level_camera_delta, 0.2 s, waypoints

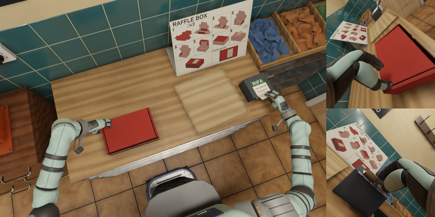R 519 921 355, -27 69 67, -26 -72 64, 0, tips 13 36 102, 18 45 104, 4 46 105. L -260 877 177, 0 100 0, -83 0 -55, 38, tips 13 -14 104, 17 -65 105, 4 -65 105. Base. Camera 1010, 0 95 30, 100 -1 0

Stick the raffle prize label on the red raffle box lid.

R498491502t502514494i500489495m500494497 L500500500500500500501t500500500i500500500m500500500 B500500500
